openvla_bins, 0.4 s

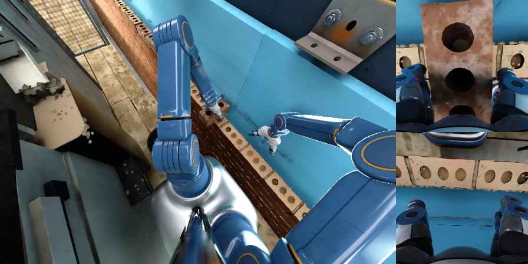R 344 53 705, 0 43 90, -57 -74 35, 115, tips 0 -72 116, 15 70 117, -15 70 117. L 109 -145 869, 27 21 94, 60 73 -34, 115, tips 0 69 116, 15 -66 117, -15 -73 117. Camera 1317, 0 -43 -90

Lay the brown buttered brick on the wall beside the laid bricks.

128 128 128 128 128 128 255 128 128 128 128 128 128 128 128 128 127 124 127 128 128 128 252 128 128 128 128 128 128 128 129 127
